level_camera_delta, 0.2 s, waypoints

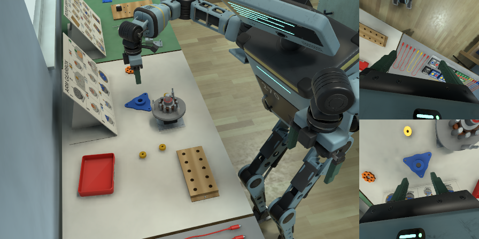R -209 923 1240, 0 100 0, 23 -1 -97, 58. L 280 673 560, 0 100 0, 49 0 -87, 110. Base. Camera 1894, -2 69 73, 100 4 0

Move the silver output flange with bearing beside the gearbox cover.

R524477479500500500500 L500500500 B500500500
